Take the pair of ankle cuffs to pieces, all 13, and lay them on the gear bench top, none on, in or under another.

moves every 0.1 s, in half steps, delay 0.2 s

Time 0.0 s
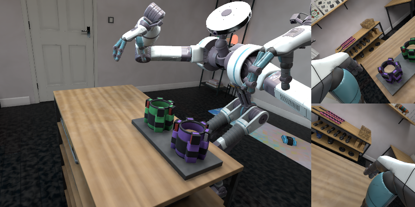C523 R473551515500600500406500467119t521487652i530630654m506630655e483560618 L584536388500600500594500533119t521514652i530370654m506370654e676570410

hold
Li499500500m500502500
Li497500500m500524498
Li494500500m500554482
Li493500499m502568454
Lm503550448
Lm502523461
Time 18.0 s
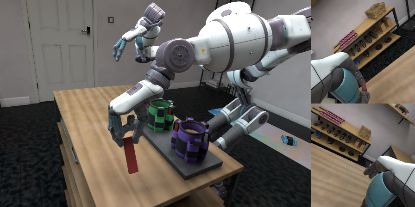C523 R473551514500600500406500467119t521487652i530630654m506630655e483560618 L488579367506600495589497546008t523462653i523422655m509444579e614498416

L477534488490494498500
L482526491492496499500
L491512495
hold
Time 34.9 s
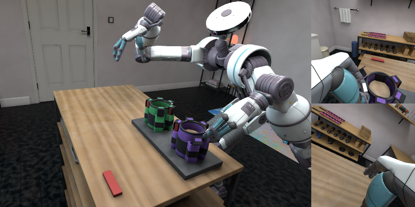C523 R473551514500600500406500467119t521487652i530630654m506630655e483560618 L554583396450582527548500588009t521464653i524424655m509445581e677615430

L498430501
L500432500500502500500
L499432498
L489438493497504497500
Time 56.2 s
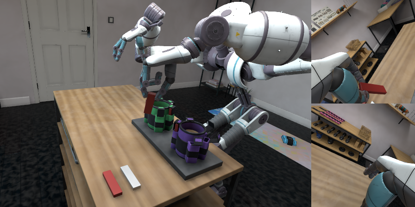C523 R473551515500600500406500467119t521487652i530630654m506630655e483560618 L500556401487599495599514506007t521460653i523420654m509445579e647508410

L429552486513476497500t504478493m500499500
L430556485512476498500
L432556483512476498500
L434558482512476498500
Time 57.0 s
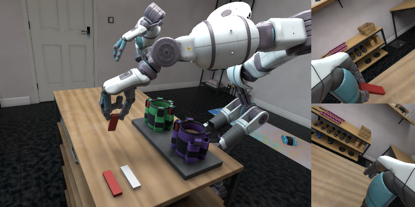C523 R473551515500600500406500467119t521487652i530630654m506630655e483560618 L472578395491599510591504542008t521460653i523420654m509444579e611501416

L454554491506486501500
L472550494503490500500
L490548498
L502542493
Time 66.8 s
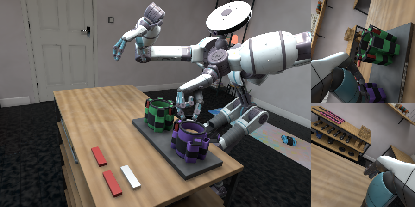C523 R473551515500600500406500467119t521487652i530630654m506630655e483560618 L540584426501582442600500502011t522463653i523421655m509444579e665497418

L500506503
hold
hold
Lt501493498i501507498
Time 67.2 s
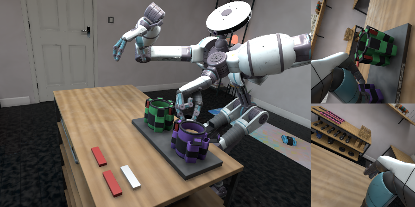C523 R473551515500600500406500467119t521487652i530630654m506630655e483560618 L540586428501582442600500502011t522463653i523421655m509444579e664498417

Lt500498500i500502500
Lt500501500i500499500
hold
Lt500501500i500499500
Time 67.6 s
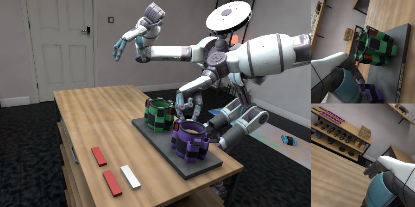C523 R473551515500600500406500467119t521487652i530630654m506630655e483560618 L540586428501582442600500502012t522464654i523420655m509444579e664498417

Lt500501500
Lt500503500i499497500
Lt500507500i499493500m500501504
Lm500500507
Lt500504500i500496500m500500507
Lm499500508
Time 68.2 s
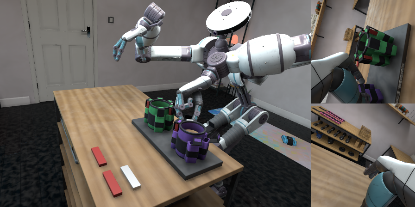C523 R473551515500600500406500467119t521487652i530630654m506630655e483560618 L540586427501582442600500502018t521468654i523416655m509444580e664498417

Lm499501506
Lm500501505
hold
L499500498m500500502
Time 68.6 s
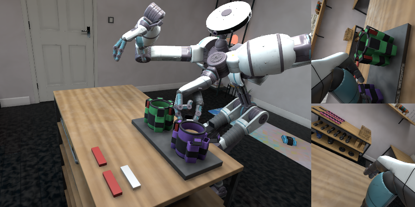C523 R473551515500600500406500467119t521487652i530630654m506630655e483560618 L540586427501582442600500502023t521472654i523412655m508445590e664498417

L499500493
L500498487
L499498480
L501496476
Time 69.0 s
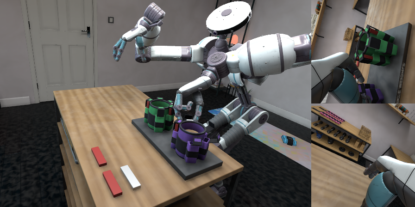C523 R473551515500600500406500467119t521487652i530630654m506630655e483560618 L540586426501582442600500502023t521472654i523412655m508446592e665498417

L503498472
L502496470
L501496476
L499496483
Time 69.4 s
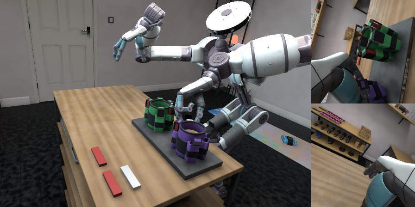C523 R473551515500600500406500467119t521487652i530630654m506630655e483560618 L540586421501582443600500502023t521472654i523412655m508446592e667498417

L500498490
hold
hold
hold
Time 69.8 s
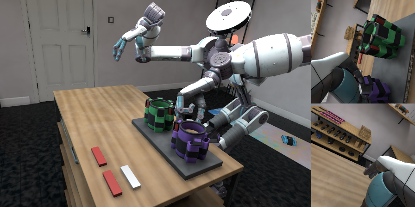C523 R473551515500600500406500467119t521487652i530630654m506630655e483560618 L540585418501582442600500502023t521472654i523412655m508446592e669498418

Lt500495500i500504500
Lt500494500i500506500
Lt500494500i500506500
Lt500495500i501506500
Lt500495500i501506500
Lt500495500i501506500
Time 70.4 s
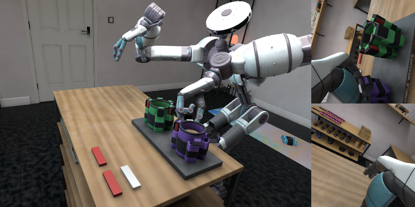C523 R473551515500600500406500467119t521487652i530630654m506630655e483560618 L540585418501582442600500502014t522466654i523418655m508446592e669498418

Lt500499500i500502500
Lt501491497i501509497m500500499
Lt501482494i502517494m500500496
Lt502476492i504523492
Lm500500496
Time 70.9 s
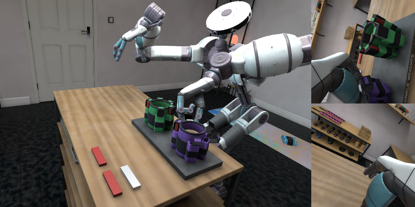C523 R473551515500600500406500467119t521487652i530630654m506630655e483560618 L540585418501582442600500502010t522463653i524422655m508446592e669498418

Li504523492m500500496
Lm500500496
Lm500500496
hold
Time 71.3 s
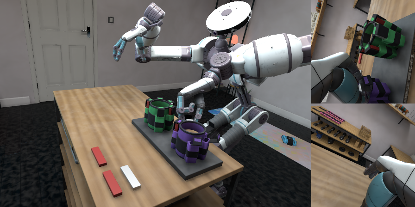C523 R473551515500600500406500467119t521487652i530630654m506630655e483560618 L540585418501582442600500502008t522462653i524422655m508445587e669498418

L500498500m500500496
L502492499e501486507
L502482499m500500496
L501468502
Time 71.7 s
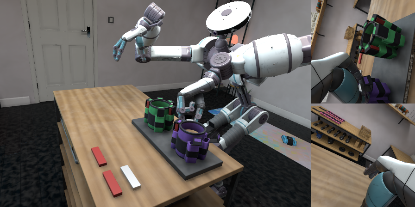C523 R473551515500600500406500467119t521487652i530630654m506630655e483560618 L540585418501582442600500502008t521462653i524422655m509445582e669497418

L500456503m500499498
L501444502
L502436499
L502432499502500499500
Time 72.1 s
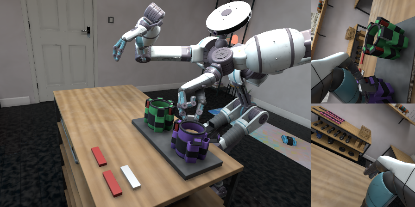C523 R473551515500600500406500467119t521487652i530630654m506630655e483560618 L540578418501582442600501502008t521462653i524422655m509445579e671491422

L500432500
L497432500
L486442496506496501500e499468524
L471454490511492504500
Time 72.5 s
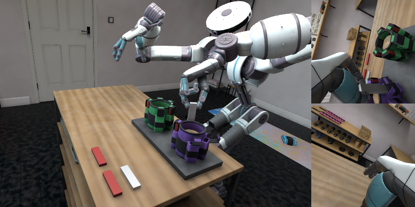C523 R473551515500600500406500467119t521487652i530630654m506630655e483560618 L541564418501582443600500502009t521462653i524422655m509444579e674483429

L452472485518488506500
L437486480525484508500e446494485
L427496474529482507500
L424498474530480509500
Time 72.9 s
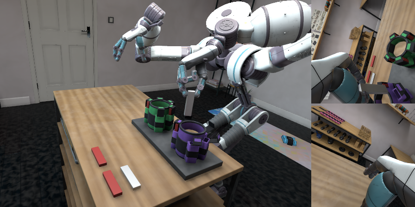C523 R473551515500600500406500467119t521487652i530630654m506630655e483560618 L534556416502587451600502508009t521462653i524422655m509444579e667480429

L424500474530480511500t504477493
L424500474530480511500
L424502474529482510500
L423502475529482510500
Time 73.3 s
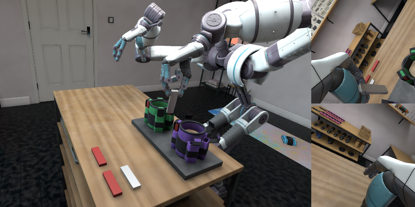C523 R472551515500600500406500467119t521487652i530630654m506630655e483560618 L518556412503596472597504524009t521462653i524422655m509444579e652480425

L427512477527482511500
L431526479523484509500
L435544478519486508500e437514490
L438556478516488507500
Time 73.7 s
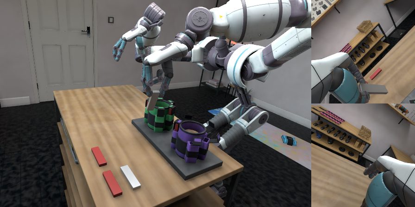C523 R472551515500600500406500467119t521487652i530630654m506630655e483560618 L502558408499600492593503537009t521462653i524422655m509444579e638483422

L439566480514490507500
L444570479514490507500
L445570480514492507500
L446570482511492507500
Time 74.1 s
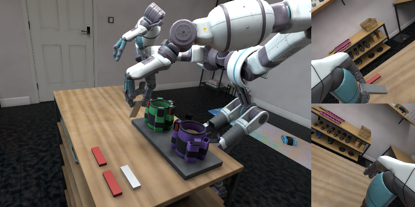C523 R473551515500600500406500467119t521487652i530630654m506630655e483560618 L488569405496600504589501545009t521462653i524422655m509444579e624487420

L452568485509492505500
L459564487509492505500
L471560490507494505500
L486556496
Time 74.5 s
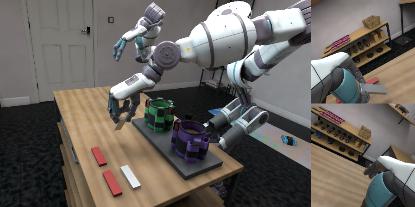C523 R473551515500600500406500467119t521487652i530630654m506630655e483560618 L477584402493599513587500550009t521462653i524422655m509444579e612495418

L497548497e484510500
L504540492
L510534487
L513528481
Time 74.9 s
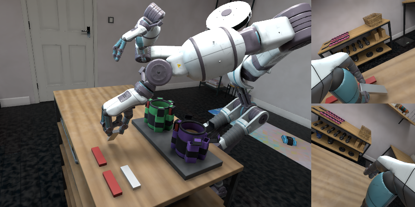C523 R473551514500600500406500467119t521487652i530630654m506630655e483560618 L474595401491599515586500552009t521462653i524422655m509444579e608498418

L513526479
L513526479
L513530481
L510534484
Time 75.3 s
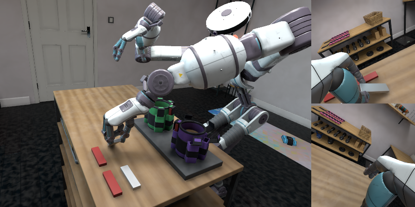C523 R473551515500600500406500467119t521487652i530630654m506630655e483560618 L477601397491599515586500552009t522462653i524422655m509444579e609502416

L507534486
L505532488
L504526492
L503520495
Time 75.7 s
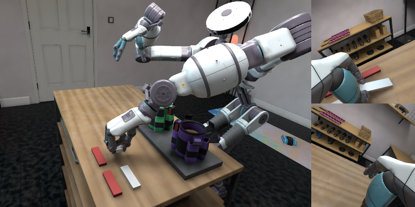C523 R473551515500600500406500467119t521487652i530630654m506630655e483560618 L479607394491598515586500552004t522459652i524426654m509444579e609505414

L502510496
hold
hold
hold
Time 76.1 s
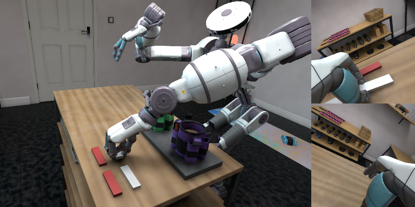C523 R473551515500600500406500467119t521487652i530630654m506630655e483560618 L479611393491598515586500552004t522459652i524426654m509444579e608506414

Lt502490497i501509497
Lt500501500i500501500
Li500499500
hold
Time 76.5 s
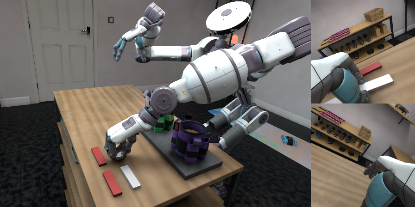C523 R473551515500600500406500467119t521487652i530630654m506630655e483560618 L479611393491599515586500552005t522460653i524425654m509444579e608506414

Lt500501500i500499500
hold
Lt500506500i499496500m500500501
Lt500510500i499491500m500500502
Lt499511501i498489500m500501509
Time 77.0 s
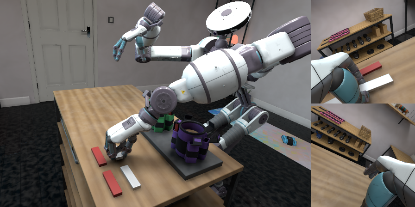C523 R473551515500600500406500467119t521487652i530630654m506630655e483560618 L479611393491599515586500552007t522461653i524423654m509444579e608506414

Lt499509500i499494500m500500507
Lt499506500i499499500m500500507
L500502500t500504500m500500506
Lm500502505
